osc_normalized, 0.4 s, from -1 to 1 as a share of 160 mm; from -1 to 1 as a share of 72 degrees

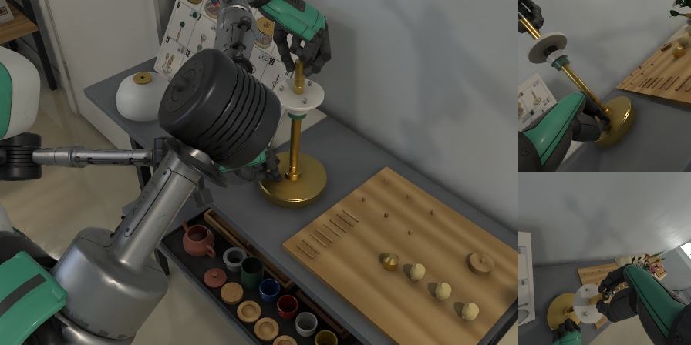R 607 -111 272, 0 -1 -100, 54 -84 1, 13, tips 14 34 124, 24 62 125, 6 61 125, -10 43 56, -22 42 50. L 566 -94 20, 46 -24 -86, -76 39 -52, 0, tips 10 -55 119, 17 -59 128, 6 -45 70, -10 -42 61, -21 -40 56. Base. Camera -13 -540 770, 55 45 -71, 64 -77 1

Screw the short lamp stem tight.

[-0.007, -0.012, -0.006, 0.003, 0.005, 0.634, 0.73, 0.000, 0.000, 0.000, 0.000, 0.000, 0.000, 0.000, 0.000, 0.000, 0.000, 0.000, 0.000, 0.000, 0.000, 0.000, 0.000, 0.000, 0.000, 0.000, 0.000, 0.000, 0.99, 0.000, 0.000, 0.000, 0.000, 0.000, 0.000, 0.000, 0.000, 0.000, 0.000, 0.000, 0.000, 0.000, 0.000, 0.000, 0.000, 0.000, 0.000]
